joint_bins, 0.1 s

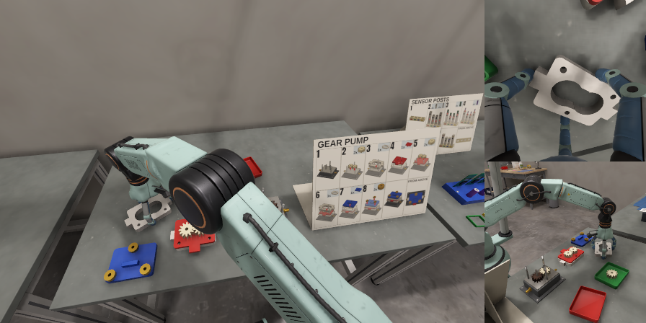R joints -36 50 56 -7 66 -76, 508 383 18, -1 0 -100, -41 91 0, 103, tips 0 -60 147, 52 30 147, -51 29 147. Torso joints 187. Base. Camera 56 188 619, 69 -19 -70, -27 -96 0

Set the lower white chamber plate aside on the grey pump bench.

128 128 128 128 128 128 189 128 126 128 131 130 128 125 130 128 128 128 128 128
